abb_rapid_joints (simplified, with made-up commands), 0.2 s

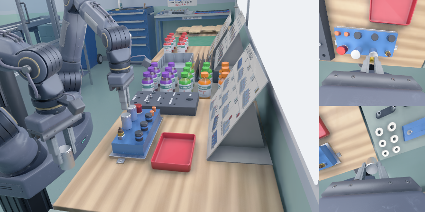R joints 28 1 27 107 -21 74 -159, 362 -293 121, -1 0 -100, -26 -97 0, 33. L joints -36 28 -1 94 -17 70 43, 402 13 104, 0 0 -100, 0 -100 0, 13. Torso joints 456. Base. Camera 720 -724 475, -23 87 -44, 97 23 -7
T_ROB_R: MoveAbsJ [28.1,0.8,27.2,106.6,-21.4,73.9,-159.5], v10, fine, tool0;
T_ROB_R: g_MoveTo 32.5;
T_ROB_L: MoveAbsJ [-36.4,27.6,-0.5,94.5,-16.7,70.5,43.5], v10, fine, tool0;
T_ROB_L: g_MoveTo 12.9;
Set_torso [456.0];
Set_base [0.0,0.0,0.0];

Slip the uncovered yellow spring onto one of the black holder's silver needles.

T_ROB_R: g_MoveTo 0.4;
T_ROB_L: MoveAbsJ [-31.3,21.9,-2.2,99.0,-17.6,70.0,37.1], v300, fine, tool0;
T_ROB_L: g_MoveTo 10.0;
Set_base [0.0,-0.2,0.0];
